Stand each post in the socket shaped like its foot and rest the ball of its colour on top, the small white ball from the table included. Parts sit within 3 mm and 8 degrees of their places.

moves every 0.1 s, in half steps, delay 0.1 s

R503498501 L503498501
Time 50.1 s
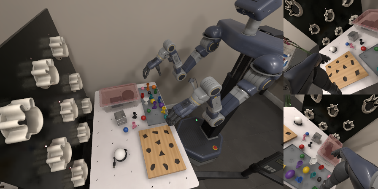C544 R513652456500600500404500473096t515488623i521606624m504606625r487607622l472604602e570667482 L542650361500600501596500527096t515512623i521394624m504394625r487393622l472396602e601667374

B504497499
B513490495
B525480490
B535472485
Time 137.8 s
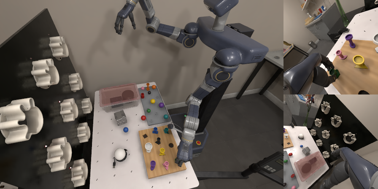C544 R472576476501600500426500433096t515488623i521606624m504606625r487607622l472604602e515587531 L546704326495600497529504596018t516470625i523438625m506438624r490457556l478458551e586682419

hold
L503502501t500494498i500504499m500501500
Lt500498500i500501500m500501500
Lt500501500i500499500m500499500
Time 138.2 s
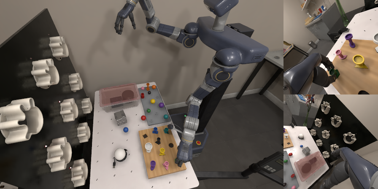C544 R472576476501600500426500433096t515488623i521606624m504606625r487607622l472604602e515587531 L546704326495600497529504596018t516470624i523437625m506438624r490457556l478458551e587682419

L503498501t500503500i499498500m500498500
L503490501t500504500i499497500m500496500
L499478504t500505500i500496500m500495500
L494460523t500508500i501492500m500492500r500500503l501502503
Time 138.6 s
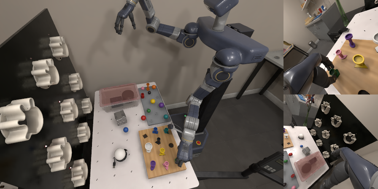C544 R472576476501600500426500433096t515488623i521606624m504606625r487607622l472604602e515587531 L546704326495600497529504596023t516473624i523435626m507435625r490457556l478458551e586682419

L490448543500502500500r500501503l500501503
L484450570500506500500m500495501r500502507l501502505
L478460591500506500500t499501500i500498500r500501504l500501503e547508517
L477470601501506497500e559508507
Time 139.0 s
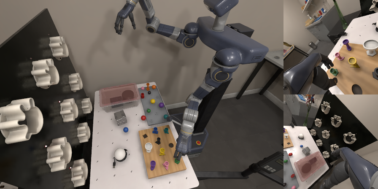C544 R472576476501600500426501433096t515488623i521606624m504606625r487607622l472604602e515587531 L544694335495600497530504595038t516480624i524427626m507427625r490459560l478460554e589682421

L476476604501506497500r500500502l500500502e564508491
L475482602502508499500e558508478
L477486601504508499500r500500502e541506477
L478488603504508499500r500500502l501500502e521502485
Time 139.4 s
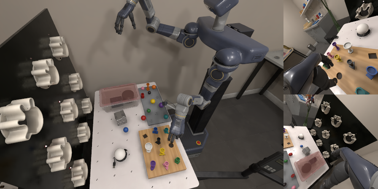C544 R472576476501600500426500433096t515488623i521606624m504606625r487607622l472604602e515587531 L538688357496600497535505594039t515480624i524426626m507426625r490459563l478460557e603684418

L476490606502508499500e503500503
L475492608501508497500r500500502e491498524
L475492608501508497500e483494539
L474494606502508499500e481492548
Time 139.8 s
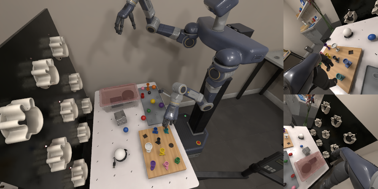C544 R472576476501600500426501433096t515488623i521606624m504606625r487607622l472604602e515587530 L532686380496600498540504591039t515480624i524426626m507426625r490459565l479461559e605684417

L474496606502508499500e483490553
L474494604502508499500
L474494604502510499500
L476496604501510497500
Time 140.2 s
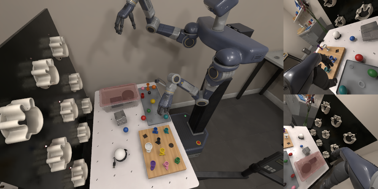C544 R472576476501600500426500433096t515488623i521606624m504606625r487607622l472604602e515587530 L526685403497600498546503589039t515480624i524426626m507426625r490459566l479460559e602682428

L475498602501508497500
L473500603502508499500
L476500604502508499500
L475500602502508499500e487472554
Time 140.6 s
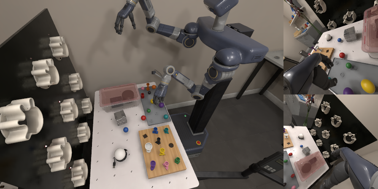C544 R472576476501600500426500433096t515488623i521606624m504606625r487607622l472604602e515587530 L521684426498600499551502586039t515480624i524426626m507426625r490459566l479460559e599678439

L474500600502508499500e487470554
L474502600500508500500e486468548
L474504600500508500500e483468545
L475504602502508499500e481464546
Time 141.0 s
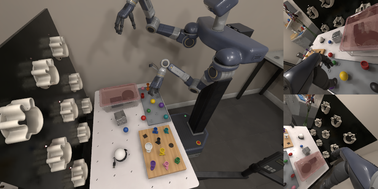C544 R472576476501600500426500433096t515488623i521606624m504606625r487607622l472604602e515587531 L515684448499600499556501583039t515480624i524426626m507426625r490459566l479460559e596672450

L475506602502508499500
L474508600502506499500
L476510598502506499500
L479512586503506501500
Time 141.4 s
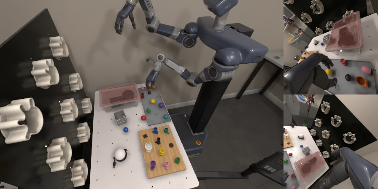C544 R472576476501600500426500433096t515488623i521606624m504606625r487607622l472604602e515587530 L509686471500600499560500580039t515480624i524426626m507426625r490459566l479460559e591663460

L484514570
L490516547503502501500
L496518526502502499500
L501514510
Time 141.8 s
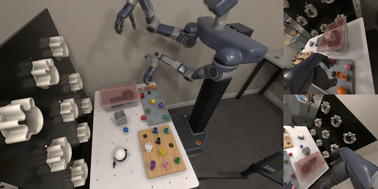C544 R472576476501600500426500433096t515488623i521606624m504606625r487607622l472604602e515587530 L505689487500600500563500578039t515480624i524426626m507426625r490459566l479460559e586656465

L503508501
hold
hold
hold
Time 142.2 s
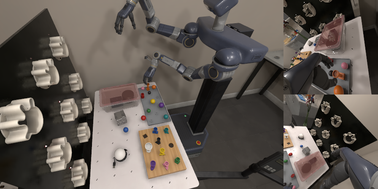C544 R472576476501600500426500433096t515488623i521606624m504606625r487607622l472604602e515587530 L504692488500600500563500578039t515480624i524426626m507426625r490459566l479460559e585656465

hold
hold
hold
L503498497
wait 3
L501520497
L501538497
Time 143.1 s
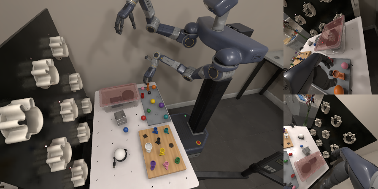C544 R472576476501600500426500433096t515488623i521606624m504606625r487607622l472604602e515587530 L505692488500600501563499578039t515480624i524426626m507426625r490459566l479460559e586656465

L503536497
L504522499
L502510499
Le501496504
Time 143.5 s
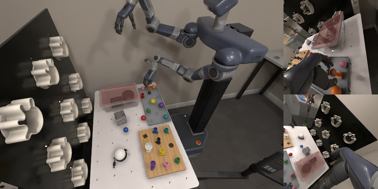C544 R472576476501600500426500433096t515488623i521606624m504606625r487607622l472604602e515587530 L505699488500600500563499578039t515480624i524426626m507426625r490459566l479460559e586658464

hold
hold
Lt500495500i500505500m500505500
Li500506500
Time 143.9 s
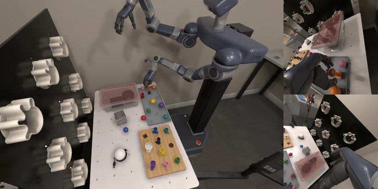C544 R472576476501600500426500433096t515488623i521606624m504606625r487607622l472604602e515587530 L505699488500600500563500578039t515480624i524426626m507426625r490459566l479460559e586658464

Lt500495500i500506500m500506500
Lt500495500i500506500m500506500
Lt500496500i500504500m500504500
Lt500497499m500502499
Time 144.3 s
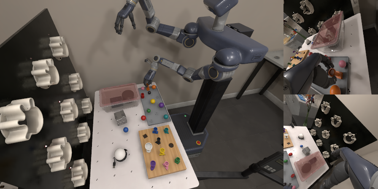C544 R472576476501600500426500433096t515488623i521606624m504606625r487607622l472604602e515587530 L505699488500600501563499578026t515474625i524433626m507433626r490459566l479460559e586657464

Lt501493498i500503499m500503498r500500498l500500498
Lt501492498i500504499r500500497
L503494497t501492499i499505499m500504499r500500497l501500497
L503474495r500500497
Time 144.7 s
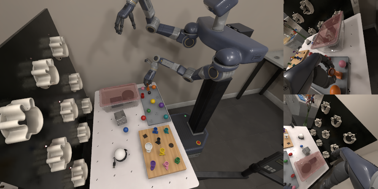C544 R472576476501600500426500433096t515488623i521606624m504606625r487607622l472604602e515587530 L505699488500600501563499578022t515472624i524436626m507435625r490459564l478460558e586658464

L501450489t500492498m499505499r500500497l501499498
L501430468500496500500r500500497l500500498
L501424443498494501500t500494498i500503499m500503499r500500497l500500498
L499432423498494501500t500495499m500502499l500500498
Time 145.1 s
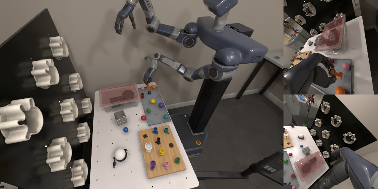C544 R472576476501600500426500433096t515488623i521606624m504606625r487607622l472604602e515587530 L504690485500600501562499578022t515472624i523436626m506436625r490459561l479460555e586657465

L497446411500492500500r500499499l500499499e497510490
L496460405500492500500t501494499m500503499e496510489
L496470401500492500500t501492498i499503499r500499499l500499499
L496476399498492501500i499504499m500504499
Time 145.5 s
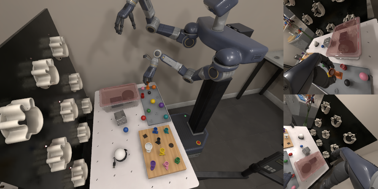C544 R472576476501600500426500433096t515488623i521606624m504606625r487607622l472604602e515587530 L503678467500600501558500581022t515473624i524436625m506435625r490459559l478459553e586659463

L497480396498492501500r500499498
L497484396500490500500
L497488396500490500500l500500499
L497492396498492501500e480508481
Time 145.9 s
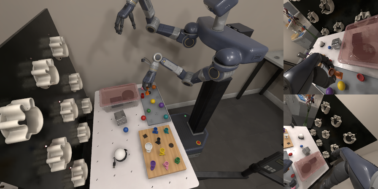C544 R472576476501600500426500433096t515488623i521606624m504606625r487607622l472604602e515587530 L502673445500600501553500585022t515472624i524436625m506435625r490458557l478459552e583663457

L497494396498492501500e480506481
L499496396500490500500e475506479
L498500394500490500500e471506475
L498504394500490500500e471506473
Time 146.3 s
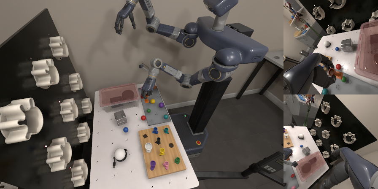C544 R472576476501600500426500433096t515488623i521606624m504606625r487607622l472604602e515587531 L501672422500600501547500588022t515472624i524436625m506435625r490458557l478459552e578665453

L498506394498492501500e471504473
L498510394498492501500
L497512396501492502500
L498516398501492502500
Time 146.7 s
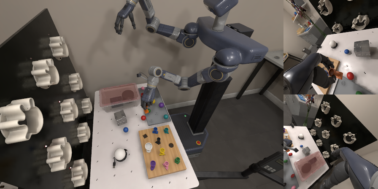C544 R472576476501600500426500433096t515488623i521606624m504606625r487607622l472604602e516587531 L500674399500600500541500591022t515472624i524436625m506435625r490458557l478459552e572666447

L496522401498492501500
L497532403498492501500
L499538408499494503500
L499548429499494503500e492506473
